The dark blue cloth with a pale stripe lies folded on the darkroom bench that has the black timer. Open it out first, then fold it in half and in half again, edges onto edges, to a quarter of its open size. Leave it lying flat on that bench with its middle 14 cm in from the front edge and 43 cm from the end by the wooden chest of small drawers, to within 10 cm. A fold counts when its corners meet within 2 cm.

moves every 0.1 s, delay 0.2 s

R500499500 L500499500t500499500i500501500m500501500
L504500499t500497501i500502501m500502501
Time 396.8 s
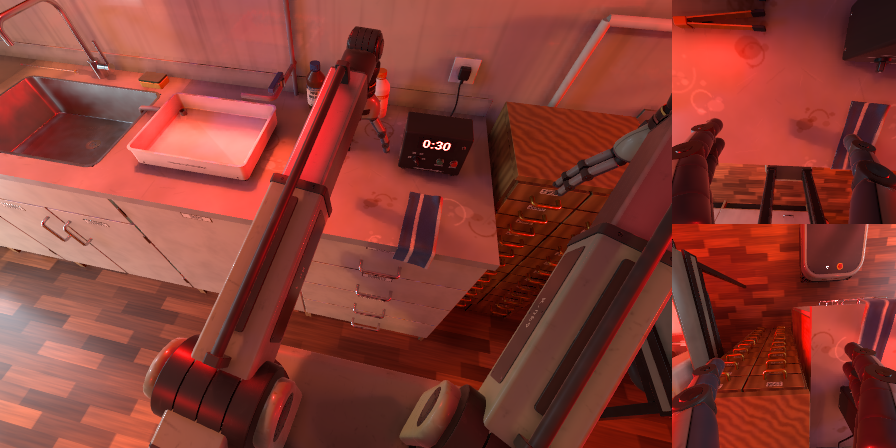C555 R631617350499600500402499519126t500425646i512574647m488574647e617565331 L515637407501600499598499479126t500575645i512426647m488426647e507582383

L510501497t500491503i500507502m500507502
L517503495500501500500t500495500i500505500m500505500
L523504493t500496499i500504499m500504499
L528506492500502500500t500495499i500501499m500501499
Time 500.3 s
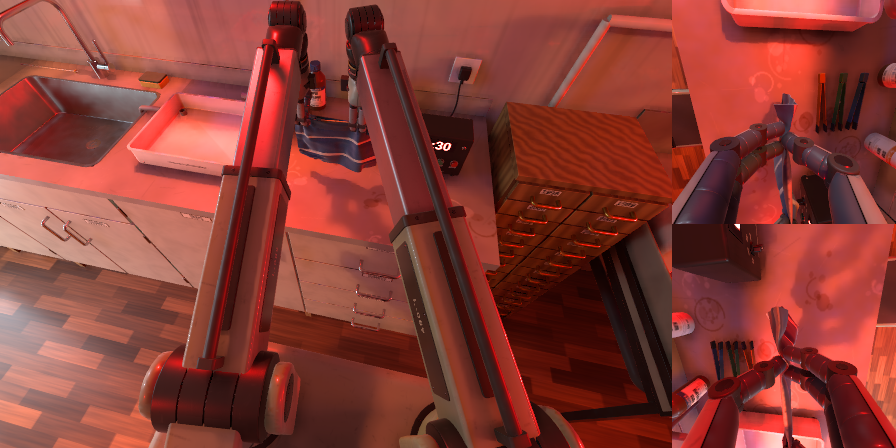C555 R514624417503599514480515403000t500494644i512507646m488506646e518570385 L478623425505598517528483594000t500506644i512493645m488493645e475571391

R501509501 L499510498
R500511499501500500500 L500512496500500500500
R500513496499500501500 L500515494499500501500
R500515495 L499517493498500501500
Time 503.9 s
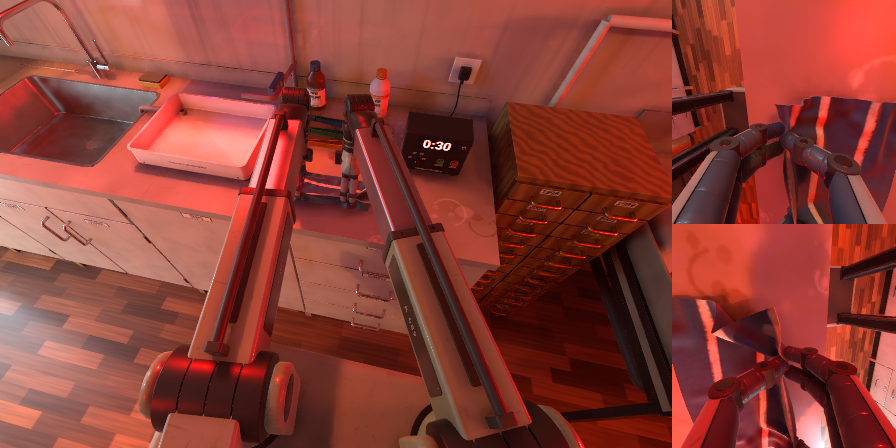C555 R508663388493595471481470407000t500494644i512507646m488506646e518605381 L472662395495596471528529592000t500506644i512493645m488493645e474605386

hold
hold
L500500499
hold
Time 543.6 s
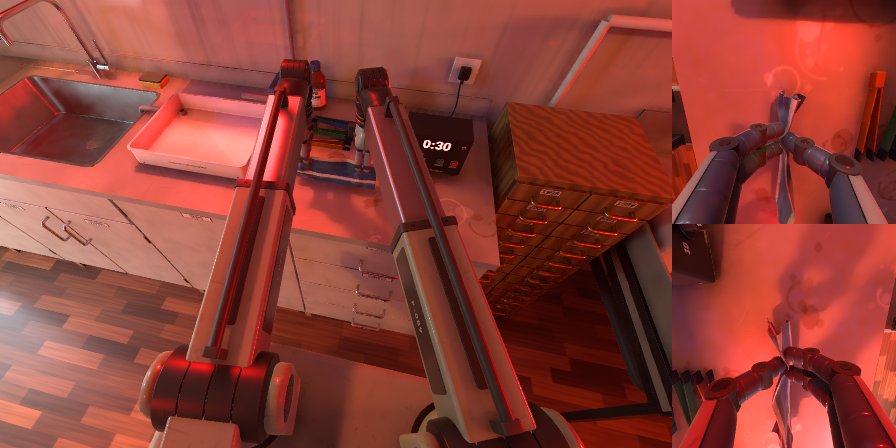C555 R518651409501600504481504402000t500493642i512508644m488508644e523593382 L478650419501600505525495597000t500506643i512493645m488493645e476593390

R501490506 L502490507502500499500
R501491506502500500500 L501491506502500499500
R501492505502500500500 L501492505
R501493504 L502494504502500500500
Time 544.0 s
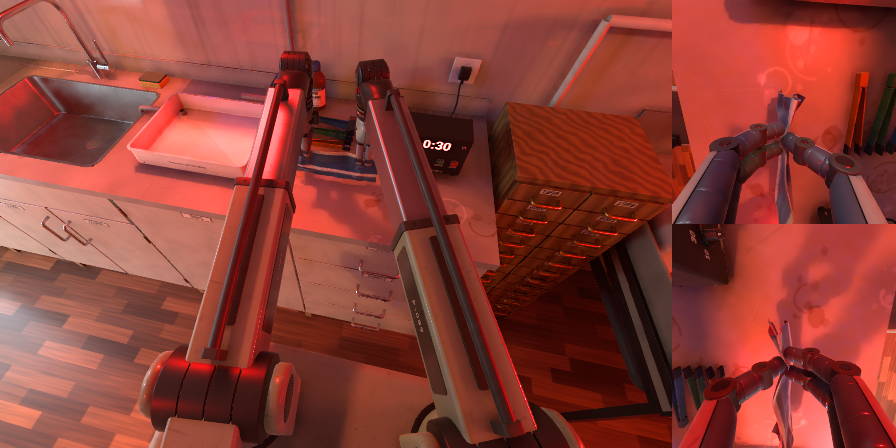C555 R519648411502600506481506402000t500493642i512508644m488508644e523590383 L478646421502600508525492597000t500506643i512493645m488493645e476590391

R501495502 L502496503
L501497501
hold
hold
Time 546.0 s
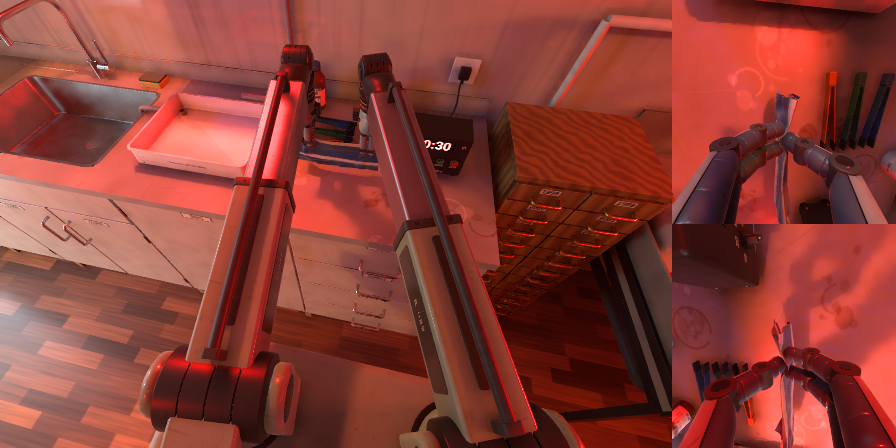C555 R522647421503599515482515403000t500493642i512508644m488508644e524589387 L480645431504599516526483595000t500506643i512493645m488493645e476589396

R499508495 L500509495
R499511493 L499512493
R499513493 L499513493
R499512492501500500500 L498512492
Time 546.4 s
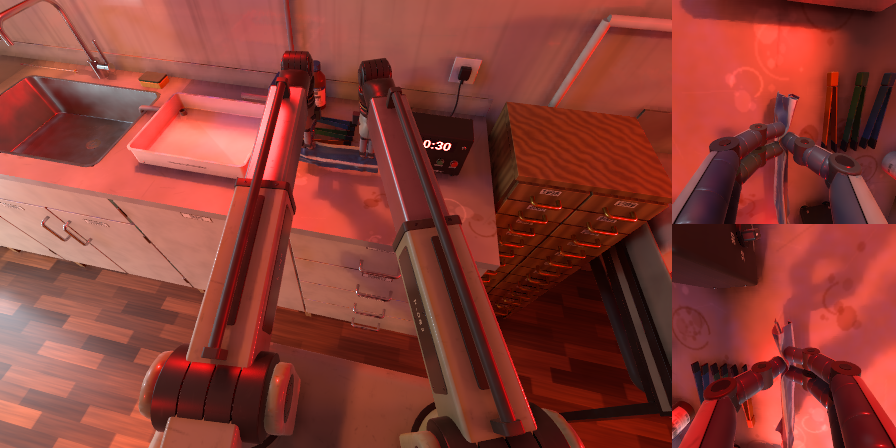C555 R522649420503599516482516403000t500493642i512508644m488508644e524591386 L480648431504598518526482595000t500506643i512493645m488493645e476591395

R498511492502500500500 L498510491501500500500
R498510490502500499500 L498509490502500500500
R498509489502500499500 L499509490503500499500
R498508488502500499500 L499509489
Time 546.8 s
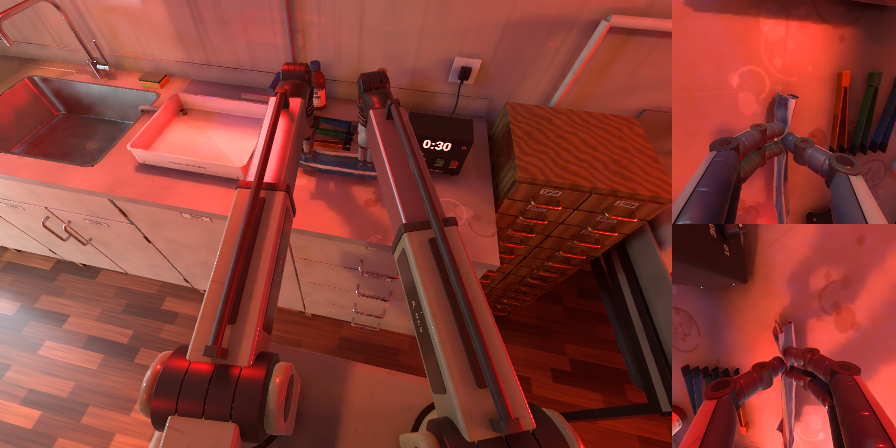C555 R521654417503598517482517403000t500493642i512508644m488508644e524595383 L479652428504598519526481595000t500506643i512493645m488493645e476595392

R498508487503500500500 L498509488502500499500
R497508486 L498508487502500500500
R497508486502500500500 L498508486503500500500
R497507486502500499500 L497507486
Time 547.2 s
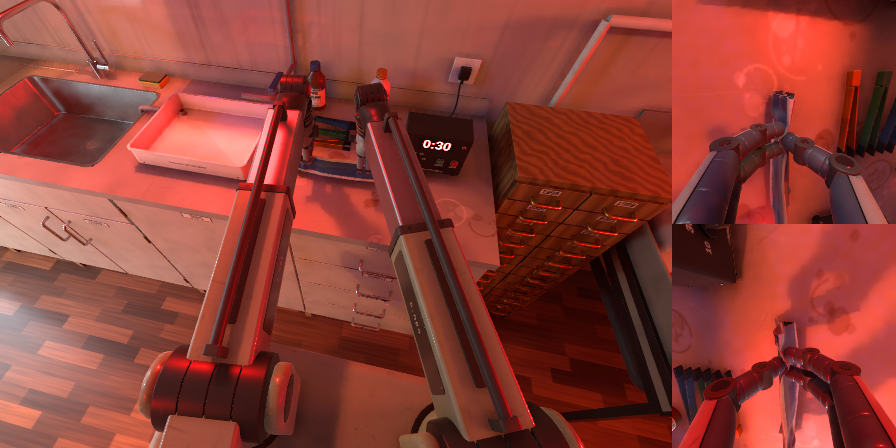C555 R520657413504598520482521404000t500493642i512508644m488508644e523598378 L479656424505598521526478594000t500506643i512493645m488493645e475598386

R497507486503500499500 L497507486502500499500
R497507485 L496507486502500499500
R497507485502500500500 L497507486503500499500
R498507486502500500500 L497507486
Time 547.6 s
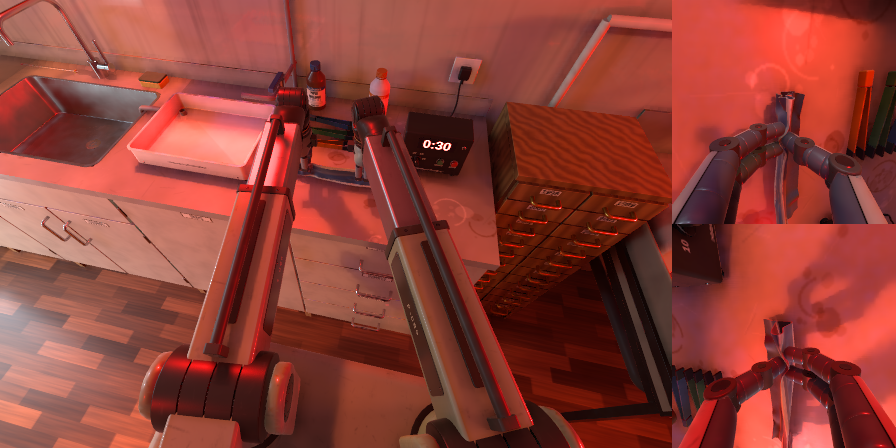C555 R519660409505597523482523404000t500493642i512508644m488508644e522601371 L478659419506597524526475593000t500506643i512493645m488493645e473601380

R498507487503500499500 L498506486502500500500
R498507487503500499500 L498506486502500500500
R498507487503500499500 L498507486503500500500
R498506487503500500500 L498507487503500499500
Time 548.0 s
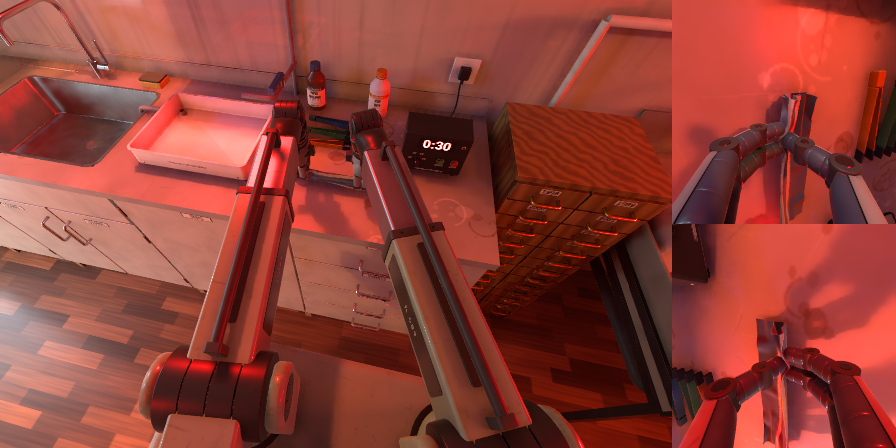C555 R518663404506596526482526405000t500493642i512508644m488508644e521604364 L476661414506596527526472593000t500506643i512493645m488493645e472604373

R497506487503500500500 L498507487503500499500
R497506487503500499500 L498506488503500499500
R498506487503500499500 L498506488503500500500
R498506488503500499500 L497505489503500500500
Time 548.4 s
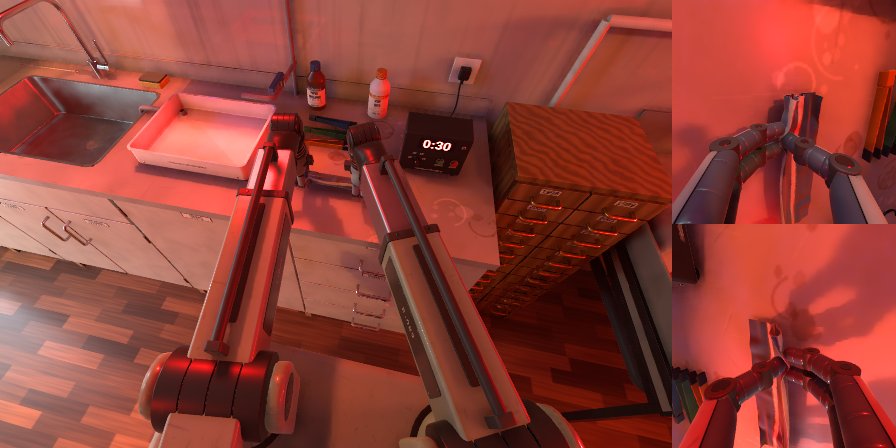C555 R517665399506595529482530406000t500493642i512508644m488508644e520607358 L476664410507595531525469591000t500506643i512493645m488493645e471607367

R498505489 L497505490503500500500
R497505490503500500500 L497504490503500499500
R498504490 L497505490503500499500
R498504490503500499500 L498504489
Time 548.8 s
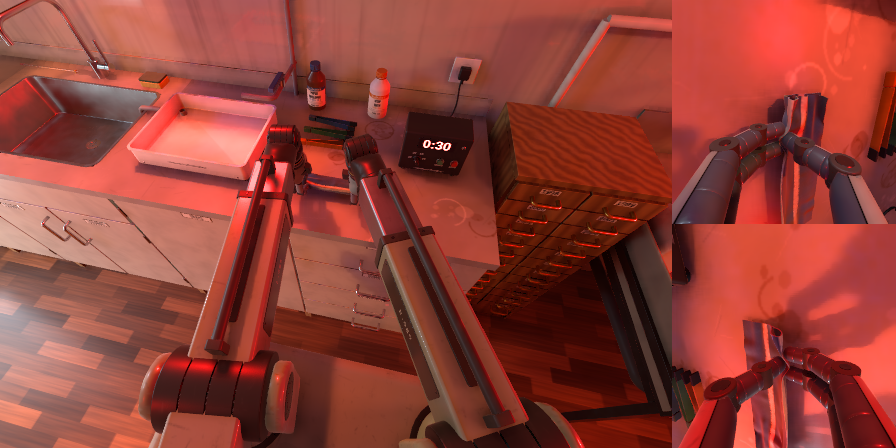C555 R516668395507594532483533407000t500493642i512508644m488508644e519609352 L475666406507594534525465590000t500506643i512493645m488493645e470609361

R499504490 L498504490502500500500
R499504491502500499500 L498504491502500500500
R499504491502500500500 L498504491502500500500
R499503492502500500500 L499503492502500499500
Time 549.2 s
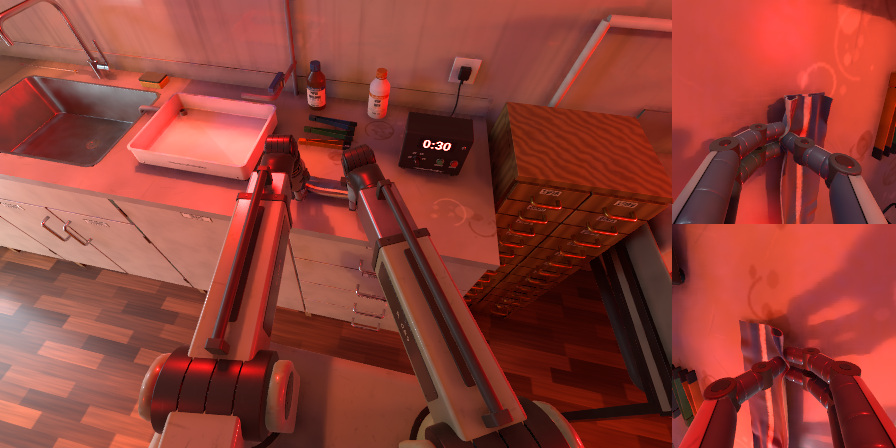C555 R516669392508593535483536408000t500493642i512508644m488508644e518611347 L474668403508593537525462589000t500506643i512493645m488493645e469611355

R499502492502500500500 L499502493502500499500
R499502493 L499502494502500499500
R499502494502500500500 L499502494
L500501495501500500500
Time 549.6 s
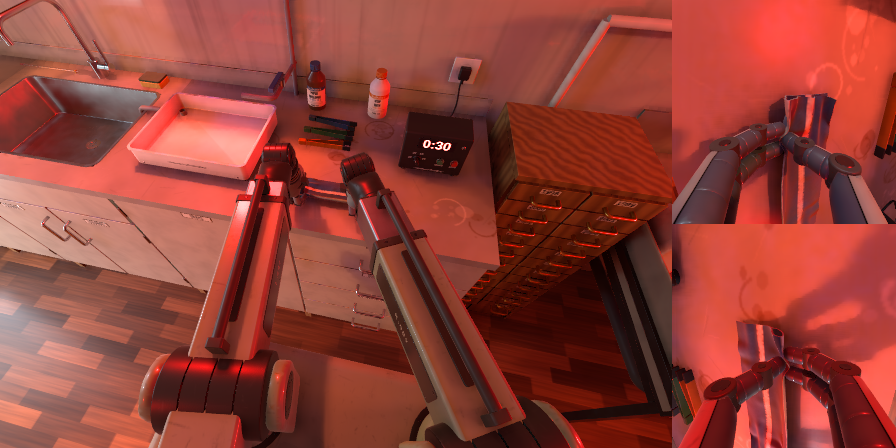C555 R515671389508592538483539409000t500493642i512508644m488508644e518613343 L473669400509592539525460588000t500506643i512493645m488493645e468613351

hold
hold
hold
R500499499 L500499499
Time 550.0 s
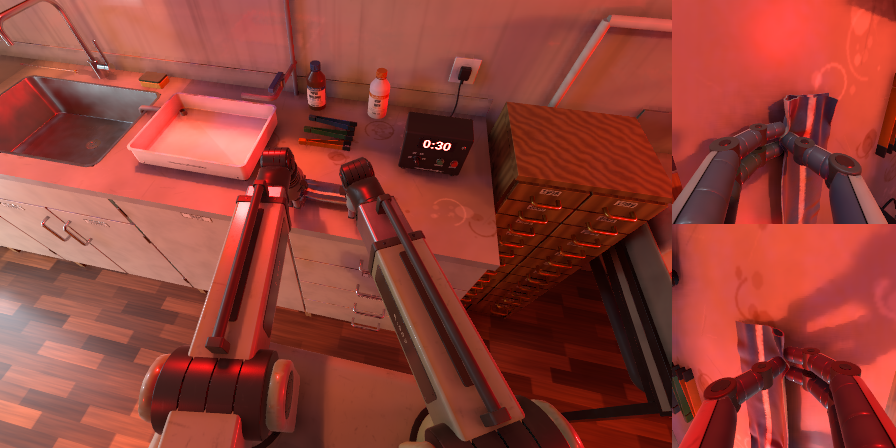C555 R515671388508592539483540410000t500493642i512508644m488508644e518614340 L473670399509591540525459588000t500506643i512493645m488493645e467614349

R500499498t500499501i500501501m500501501 L499499498t500501500i500500501m500501500
R500499497498500500500t500495503i500504502m500504502 L499499498499500500500t500505501i500496501m500496501
R500499498497500500500t500490503i500508502m500508502 L500499498497500501500t500510502i500491502m500492502
R500499498496500501500 L500498498496500501500t500510502m500491502
R500498498495500501500t500492501i500507501m500507501 L500498498495500501500t500508501i500493501m500493501
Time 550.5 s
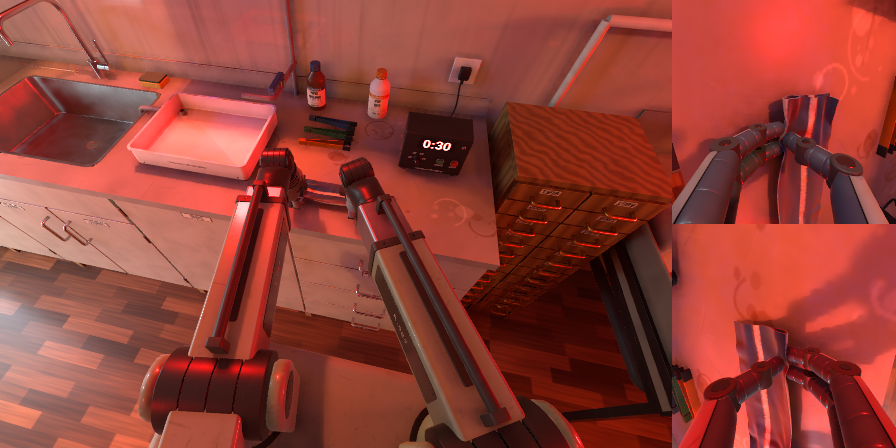C555 R515671387508592538483539409002t500490644i512510645m488510646e518613340 L473670398509591540525459588000t500509644i512491646m488491645e467614348

R500497498494500501500t500495500i500505500m500505500 L500497498494500501500t500506501i500495500m500494500
R500495500493500501500t500494500i500506500m500506500 L500495500493500502500t500505500i500494500m500494500
R501493501493500502500 L501493501493500502500t500504500
R501491502492500502500t500495500i500505500m500506500 L500490502492500502500t500505500i500494500m500495500
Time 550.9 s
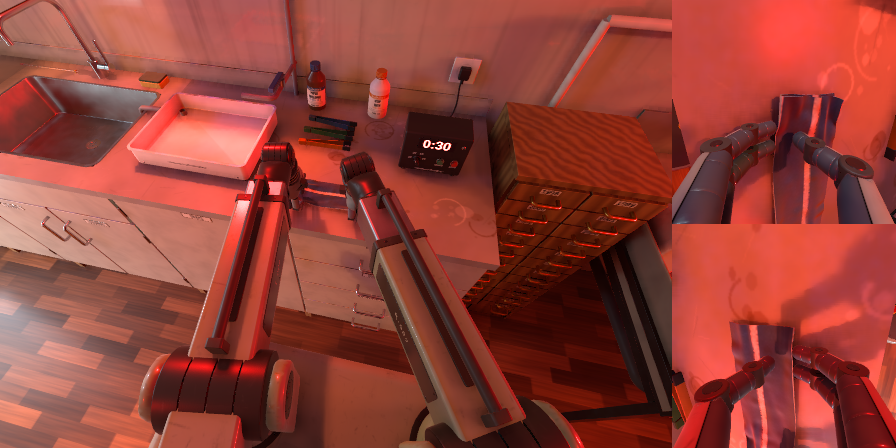C555 R515671387507594532483533407019t500481645i512518646m488518647e518612342 L473669397508594534525465590019t500519645i512483647m488483646e468612351

R501490502492500502500m500504500 L500489503492500502500t500504500m500496500
R501489503492500502500t500497500i500504500m500504500 L500488503492500502500t500504500i500496500m500496500
R501489503492500502500t500498500m500502500 L500489504492500502500
R501489504491500502500t500498500m500502500 L500490504491500502500t500502500i500498500m500498500
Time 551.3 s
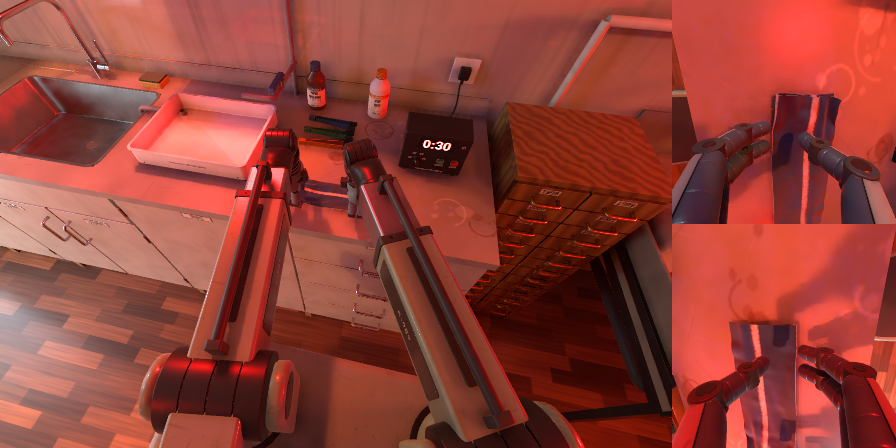C555 R515668387505597523482524405030t500476645i512523646m488523647e519609348 L472666398505597525526475593030t500524645i512477647m488477647e469609356

R501490504491500502500t500498500 L500490504491500502500
R502490505492500502500t500498500i500502500m500502500 L501490505492500501500t500502500i500498500m500498500
R502491506493500501500 L501491505492500501500
R502491506493500501500t500498500i500502500m500502500 L502492505493500501500t500502500i500498500m500498500
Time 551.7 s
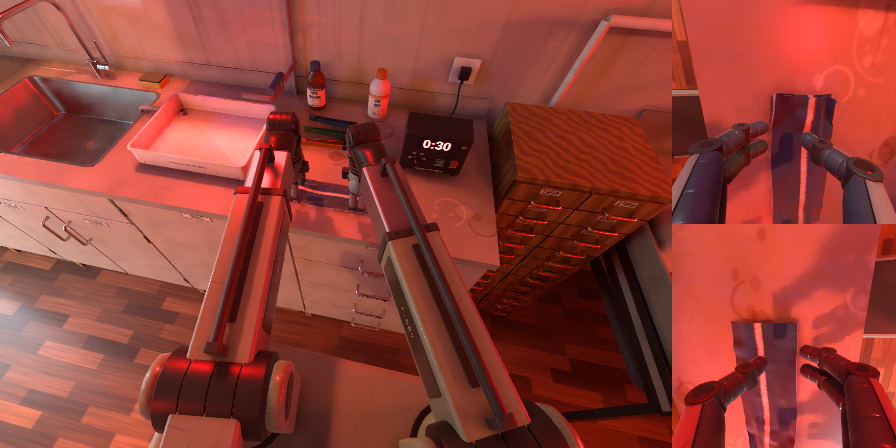C555 R515664388503599513482513403035t500473645i512525646m488525647e520605355 L472663399503599515526485595034t500526645i512475647m488475647e470605364

R502492506493500501500t500499500m500501500 L501492506493500502500
R502492505494500502500t500499500i500501500m500501500 L501493505494500502500
R501494504495500502500 L501494505495500501500t500501500
R501495503496500501500 L501495503496500501500
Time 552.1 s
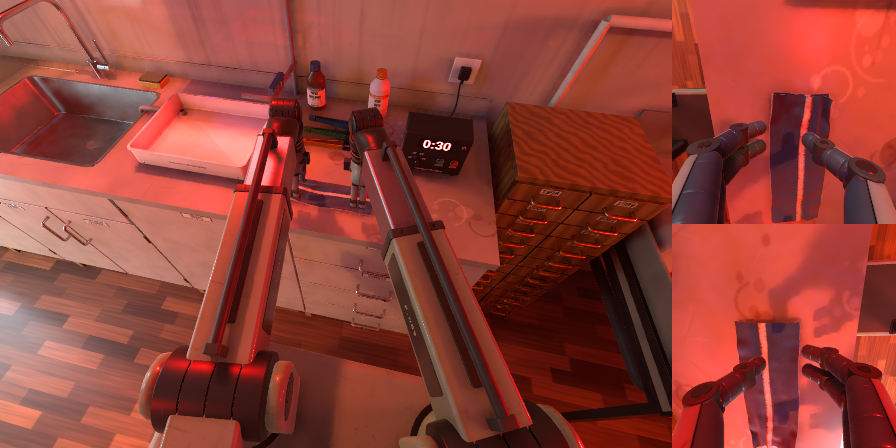C555 R516662390501600504481504402038t500472645i512527646m488527647e521602362 L473660401501600506527494596038t500528645i512473647m488473647e471602371

R501497502497500500500 L501496502
hold
L500499500499500500500
hold
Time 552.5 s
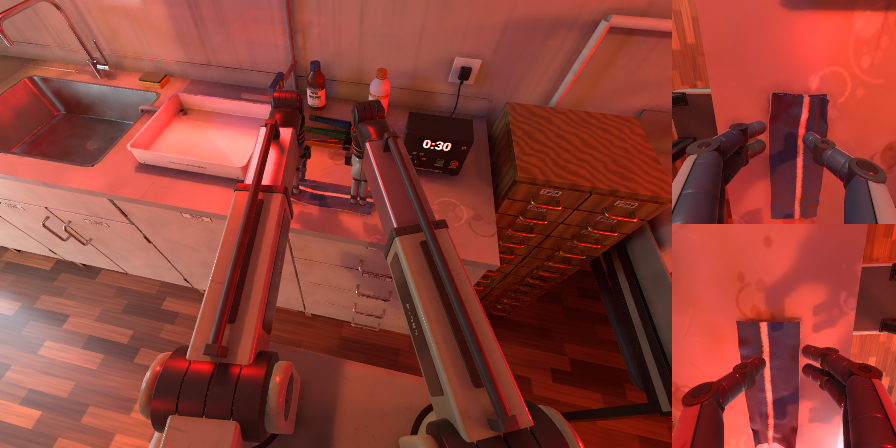C555 R516660391500600499481499402039t500472645i512527646m488527647e522600367 L473659402500600501527499596039t500529646i512473647m488473647e472600375

hold
L499501502
L497503504i500499500m500499500
L495504506500499500500
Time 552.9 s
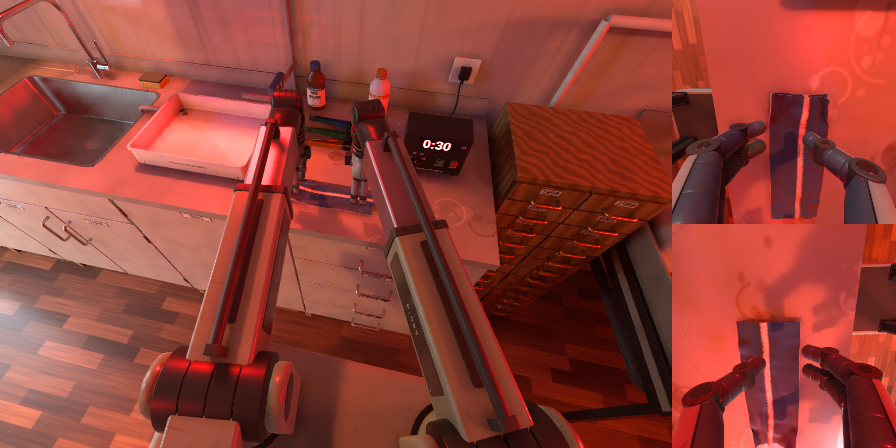C555 R516660391500600499481499402039t500471645i512527646m488528647e521600367 L473659402500600501527499596039t500529646i512473647m488473647e472600376

L494505507
L493507508
L493508508500499500500
L494509506
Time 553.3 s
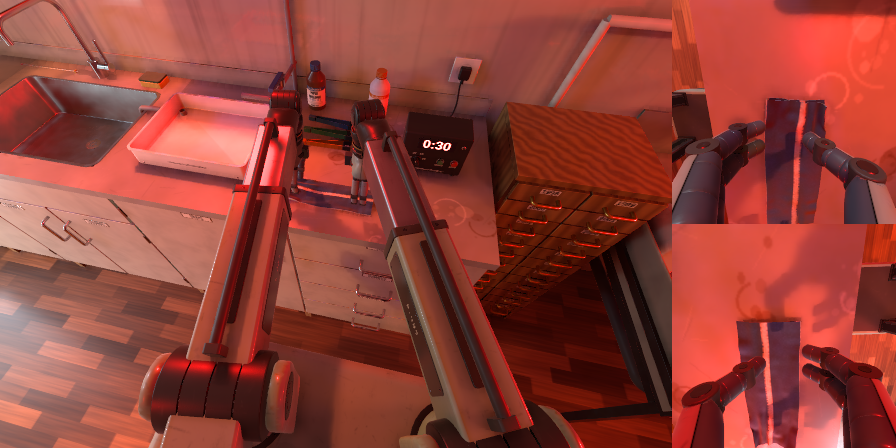C555 R516660391500600499481499402039t500471645i512527646m488528647e521600367 L471661404500600500526499597040t500529646i512472647m488472647e471602378

L496509504
L497510503
L497511502
L498511502
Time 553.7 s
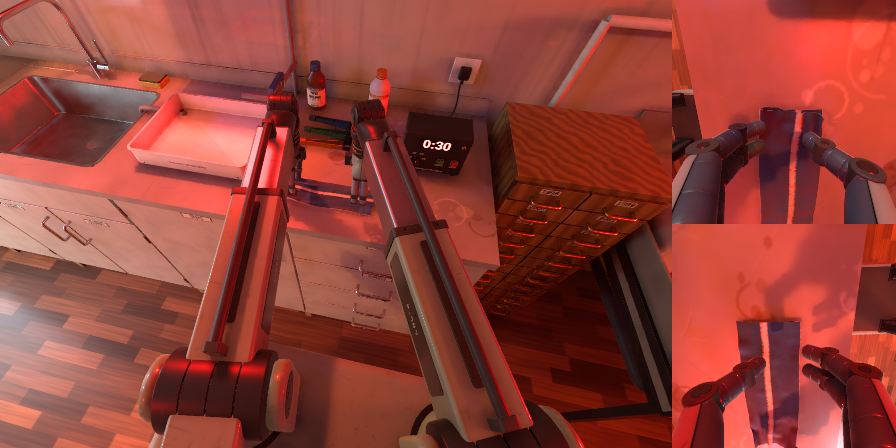C555 R516660391500600499481499402039t500471645i512527646m488528647e522600367 L469665406500600500525500597040t500529646i512472647m488472647e469604380

L498511501
L499510501
L499508500
L500505500
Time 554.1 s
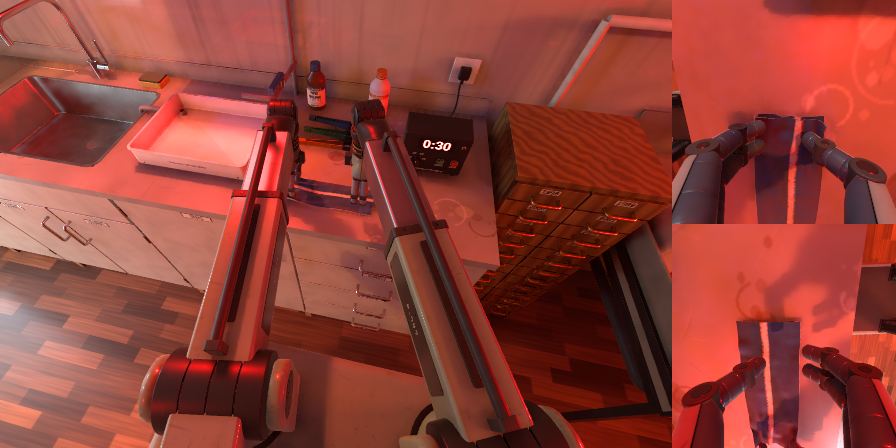C555 R516660391500600499481499402039t500471645i512527646m488528647e521600367 L468669407500600500525500597040t500529646i512472647m488472647e468608381

L500502499
hold
hold
hold
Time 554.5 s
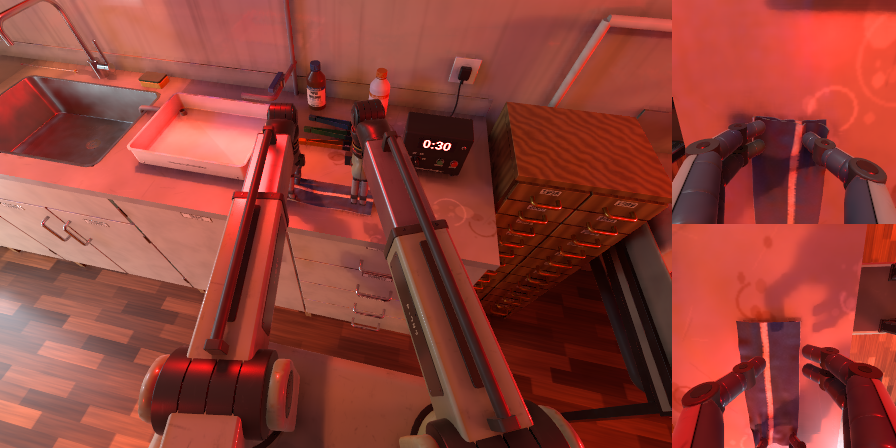C555 R516660391500600499481499402039t500471645i512527646m488528647e521600367 L468671407500600500525499597040t500529646i512472647m488472647e468610381

hold
L500500500
hold
L500501500
hold
L500501500
L500501500
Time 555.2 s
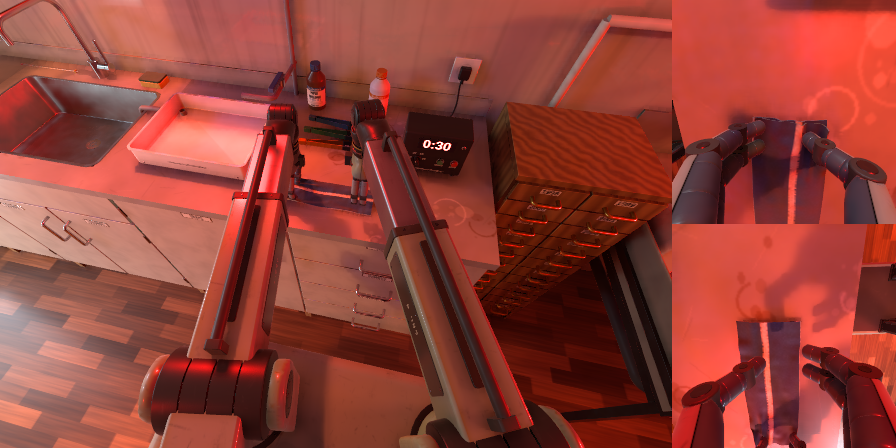C555 R516660391500600499481499402039t500471645i512527646m488528647e521600367 L468671407500600500525500597040t500529646i512472647m488472647e468610381

hold
L501501499
L501501499
hold
Li500499500
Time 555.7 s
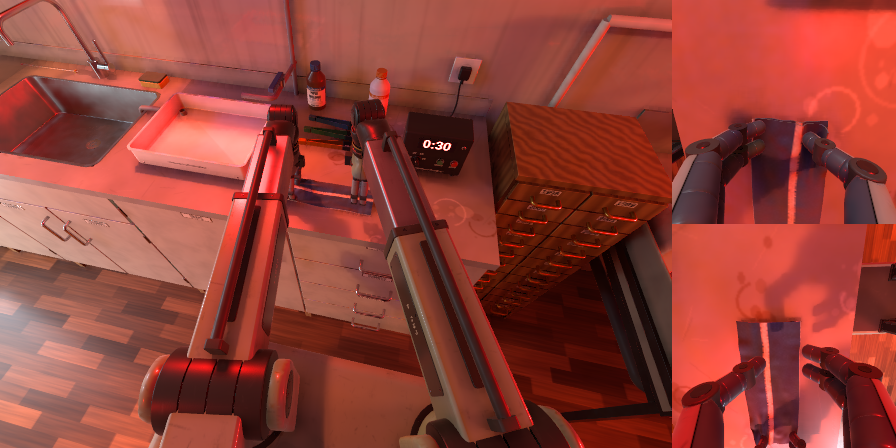C555 R516660391500600499481499402039t500471645i512527646m488528647e521600367 L468672407500600500525500597040t500529646i512472647m488472647e468611381

Lt500503500i500497500m500498500
L500501501
L501501502t500505500i500495500m500496500
L501500503t500504500i500495500
L501500503t500506500i500493500m500495500
L501500503i500493500m500495500
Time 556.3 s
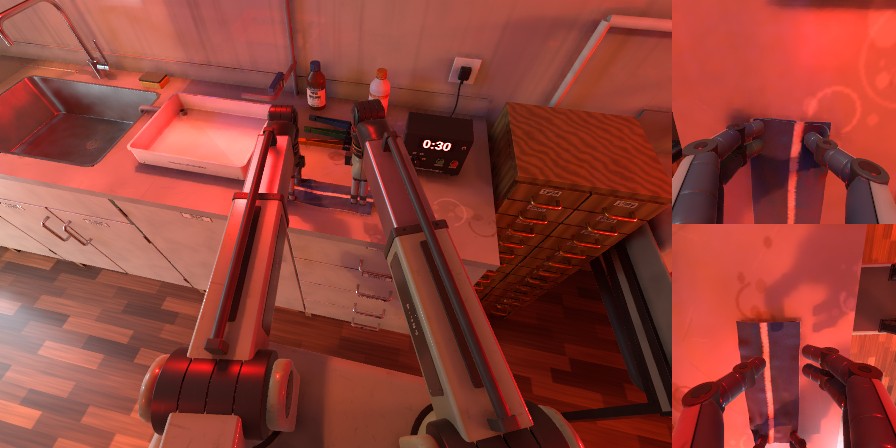C555 R516660391500600499481499402039t500471645i512527646m488528647e521600367 L468672407500600500525500597044t500532645i512470646m488470647e468611382

L501501503t500506500i500492500m500493500
Lt500505500i500493500
L501500502t500507500i500492500m500493500
L501500502
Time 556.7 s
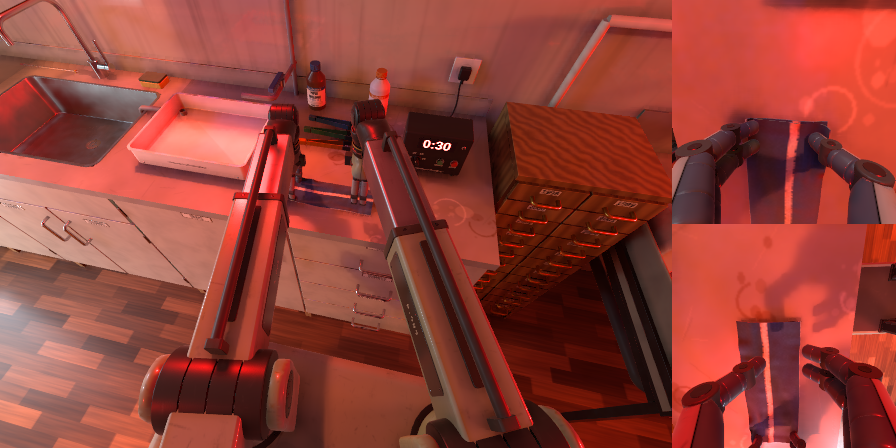C555 R516660391500600499481499402039t500471645i512527646m488528647e521600367 L468672408500600500525500597054t500536645i512464646m488465647e468611383

L501500503t500508500i500491500m500492499
L500501503t500507500
L500501502
L500500501t500501500i500498500m500499500
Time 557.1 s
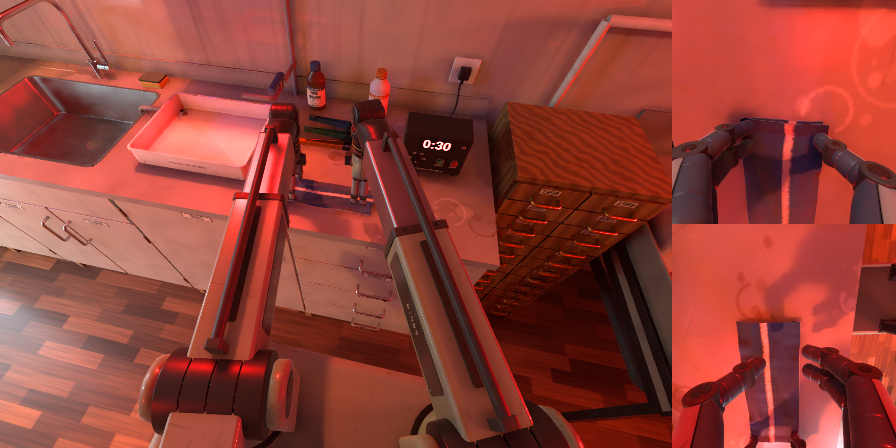C555 R516660391500600499481499402039t500471645i512527646m488528647e521600367 L468672409500600500525500597066t500542645i512459646m488460646e468611383

Lt500494500i500504501m500505501
Lt500489500i500508501m500508501
Lm500508500
L501501500t500492500i500508500m500507500
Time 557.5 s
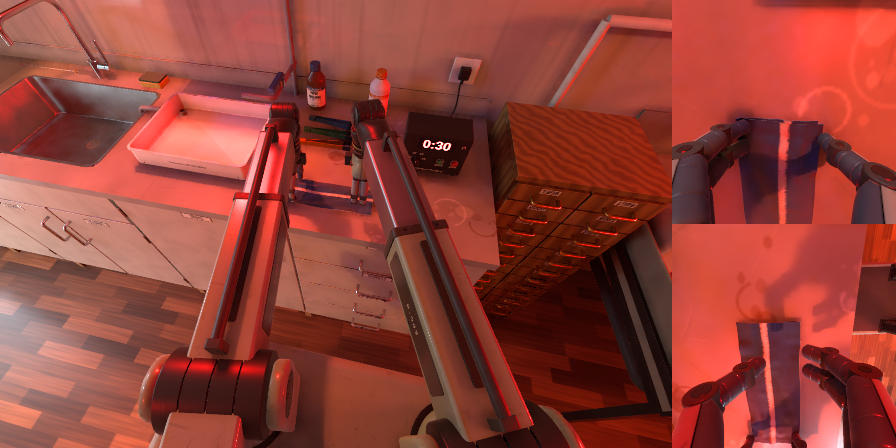C555 R516660391500600499481499402039t500471645i512527646m488528647e521600367 L468672410500600500525500597072t500545645i512456646m488456646e468611384

L501501501i500507500m500505500
Lm500504500
Li500505500
L500500500
